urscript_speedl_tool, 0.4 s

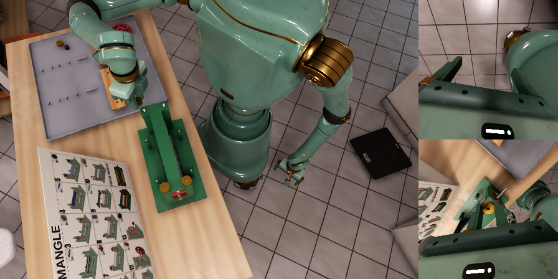R -202 695 440, -1 100 -1, 32 1 95, 25. L 385 1342 422, 0 100 -1, -77 1 64, 110. Base. Camera 1765, 1 91 42, 100 -1 0

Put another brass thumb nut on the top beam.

speedl(in_tool([-0.033, 0.003, 0.006, -0.01, 0.00, -0.16]), a=5) # right
rq_move(255) # right
speedl(in_tool([0.000, 0.000, 0.000, 0.00, 0.00, 0.00]), a=5) # left
rq_move(0) # left
set_base([0.000, 0.000, 0.000])
